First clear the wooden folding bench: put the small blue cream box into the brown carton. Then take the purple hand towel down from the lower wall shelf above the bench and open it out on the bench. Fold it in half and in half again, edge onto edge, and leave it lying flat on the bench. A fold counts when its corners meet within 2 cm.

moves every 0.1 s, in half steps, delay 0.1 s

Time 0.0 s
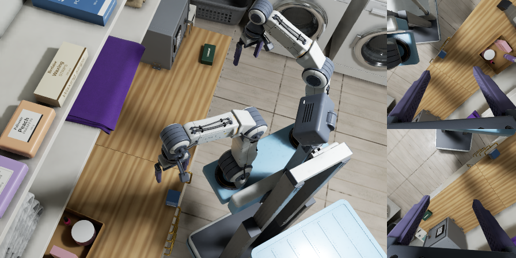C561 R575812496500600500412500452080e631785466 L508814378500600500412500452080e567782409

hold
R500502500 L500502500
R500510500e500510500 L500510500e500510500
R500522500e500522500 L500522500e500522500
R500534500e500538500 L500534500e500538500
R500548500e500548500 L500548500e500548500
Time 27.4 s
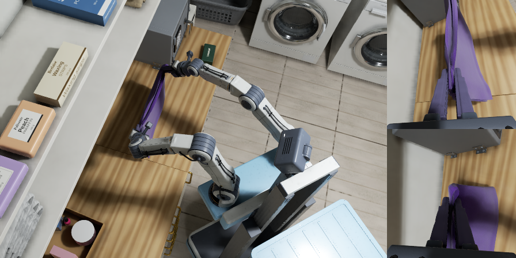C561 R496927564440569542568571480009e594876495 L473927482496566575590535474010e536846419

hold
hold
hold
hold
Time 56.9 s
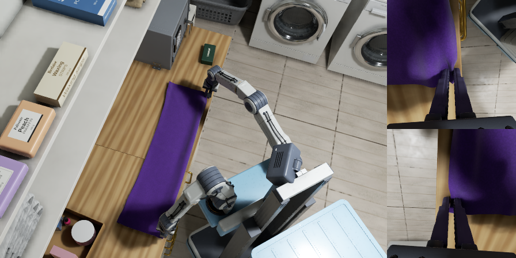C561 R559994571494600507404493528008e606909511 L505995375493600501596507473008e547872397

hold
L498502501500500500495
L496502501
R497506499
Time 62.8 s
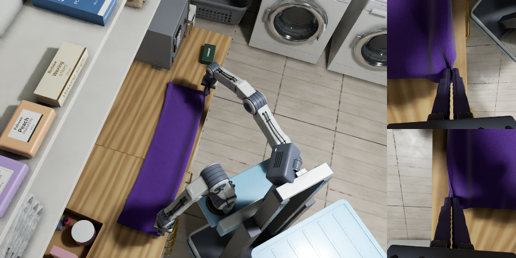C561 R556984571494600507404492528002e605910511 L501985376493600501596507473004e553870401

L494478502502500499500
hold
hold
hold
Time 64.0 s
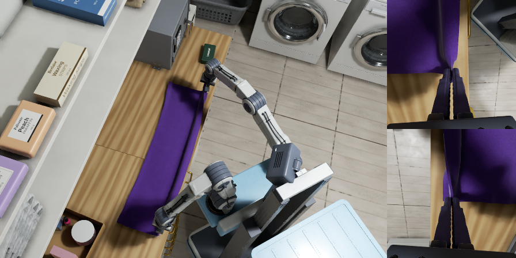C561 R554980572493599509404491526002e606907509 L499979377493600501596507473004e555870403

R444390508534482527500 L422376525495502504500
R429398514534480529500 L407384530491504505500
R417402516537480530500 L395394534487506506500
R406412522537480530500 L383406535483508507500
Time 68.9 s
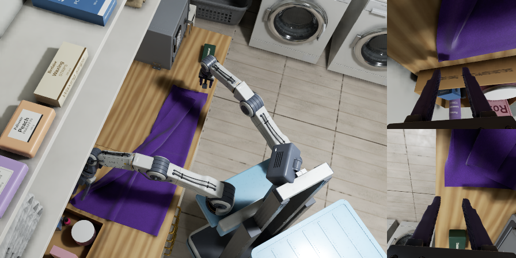C561 R555968572505598517404500527040e602910508 L403979414466583456584506445040e496916427

hold
hold
R516502499496500501500 L534484540510500493500
R534502500494500502500 L566468582520500485500
R548502499492500502500 L594454617529500478500
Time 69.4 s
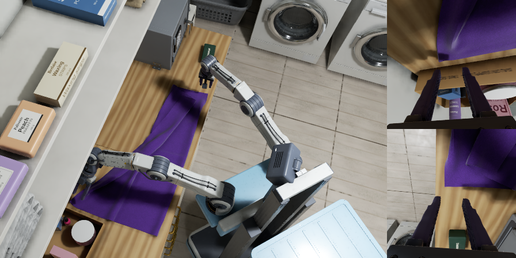C561 R555968572504599516404500527040e603908508 L405978416467584458584506446040e498913428

R552504500492500502500 L605450630533500477500
R552504500490500503500 L608452633532500475500
R554504499490500503500 L611452637532500475500
R554504499490500503500 L613460636530500476500
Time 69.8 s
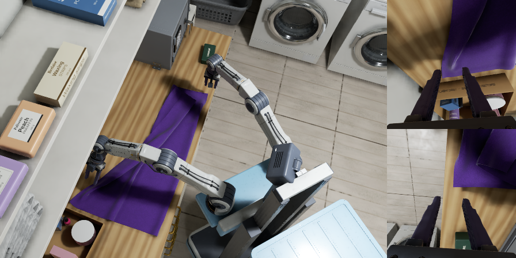C561 R562969572503599512404500527040e607904508 L419971434476592471584505446040e504905431

R552502498490500503500 L614466638529498478500
R537502499 L616476639527498479500
L616484639527498479500
R508500499 L616492639524500482500
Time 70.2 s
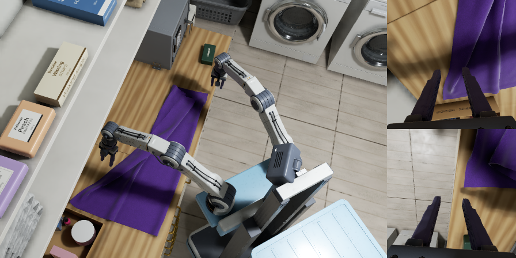C561 R570969572501600507404499527040e612900508 L436966455487598485585504447040e512897436

L614498638520500485500
L614504638517500488500
L613510636515500489500
L613514636515500489500
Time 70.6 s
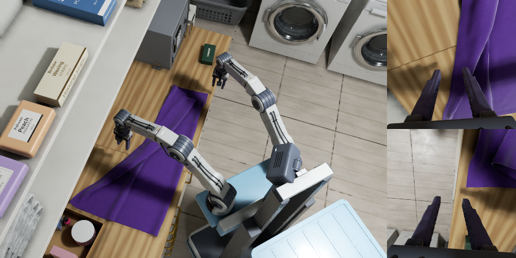C561 R572969572501600507404499527040e613899508 L456965480496600498585502448040e521892443

L612516634513500489500
L612520634513500489500
L612520634513500489500
L612522634513500489500
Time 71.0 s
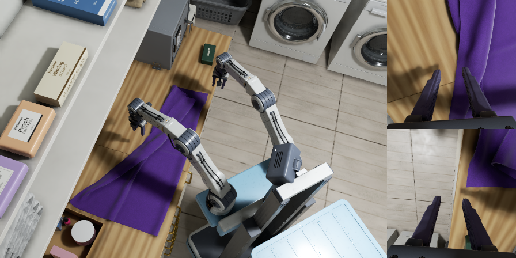C561 R572969572501600507404499527040e613899508 L474968501501600505585502448040e527892451

L612524634512500490500
L612524634512500492500
L612524634512500492500
L612524632512500492500
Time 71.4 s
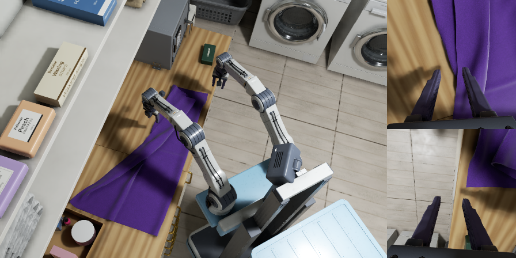C561 R571969572501600507404499527040e613899508 L491972523506599511585501448040e533896460

L612522632514500491500
L612522632514500491500
L606522628512500492500
L578516593508500493500
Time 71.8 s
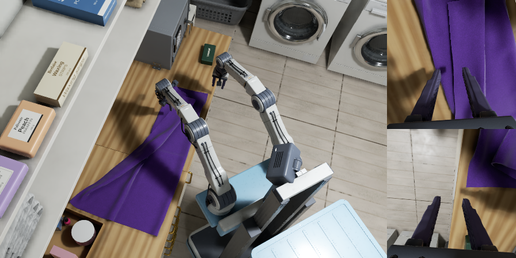C561 R572969572501600507404499527040e613899508 L508975543510598518586500448040e538903470

L547510554
hold
hold
L501500502
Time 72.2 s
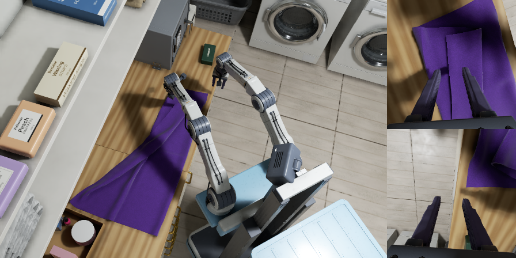C561 R571969572501600507404499527040e613899508 L516977553512597520586500448040e540907474

hold
L499506498500500500503
L502538499
L502572499
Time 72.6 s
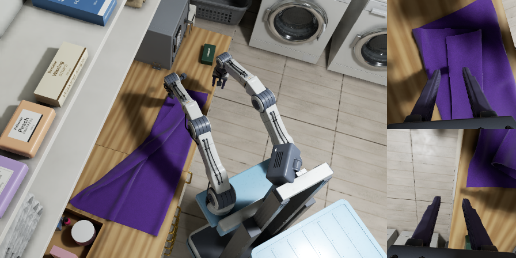C561 R572969572501600507404499527040e613899508 L516977553513597520586500448043e540907474

L504588499
L502580499
L501556497
L501534497500500500491
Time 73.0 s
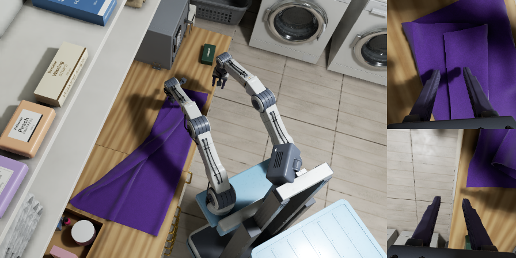C561 R572969572501600507404499527040e613899508 L517990553513597520586500448043e539910476

L503514497
L507506496500500500492
L509502495
L511500494500500500490
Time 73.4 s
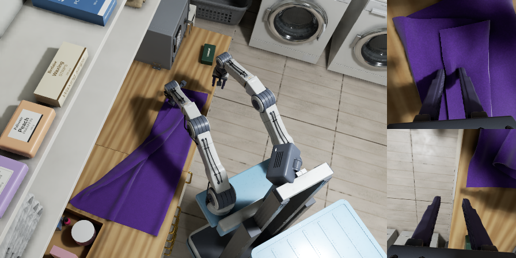C561 R571969572501600507404499527040e613899508 L517992552513597520586500448026e539910475

L512500492
L512500492500500500492
L512500492500500500492
L510500493500500500503
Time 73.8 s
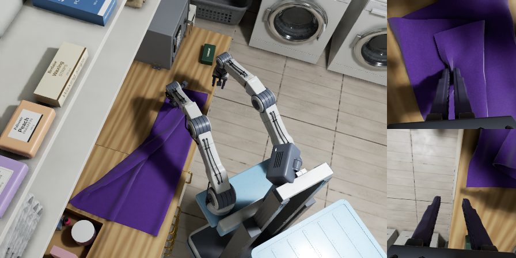C561 R572969572501600507404499527040e613899508 L519992551513597520586500448007e540908475

L509500495
hold
L502502499500500500497
hold
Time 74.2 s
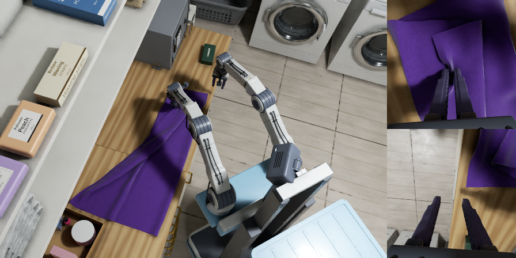C561 R572969572501600507404499527040e613899508 L520992550513597520586500448009e541906474

L500500500
L502500499
hold
L502500499500500500490
hold
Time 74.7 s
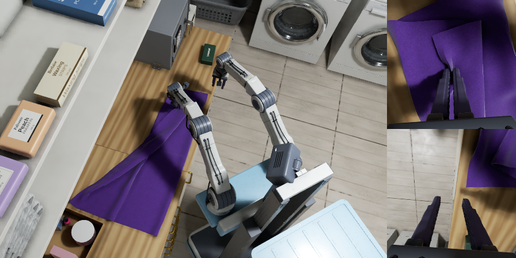C561 R572969572501600507404499527040e613899508 L520992550513597520586500448004e541906474

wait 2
L489482504501496508500
L472462511502492518500
L442440529507486529500
L415432544514480537500
